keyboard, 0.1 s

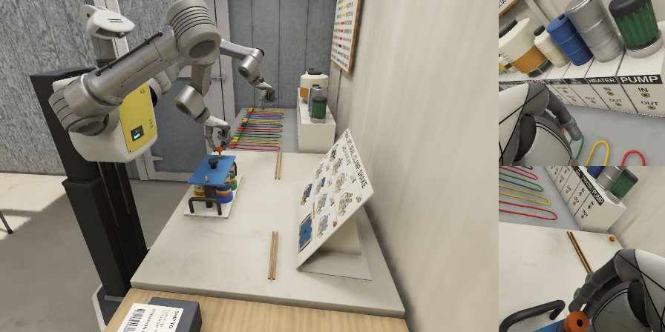R -131 422 993, 1 100 -1, 85 0 53, 20, tips 15 30 134, 26 65 135, 7 68 135, -11 46 60. L 82 365 1356, -1 100 0, -76 -1 -65, 19, tips 16 -26 123, 17 -76 123, 7 -47 80, -11 -43 71. Base. Camera 583, -1 46 89, 100 2 0

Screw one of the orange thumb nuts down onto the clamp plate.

R> f2 x15
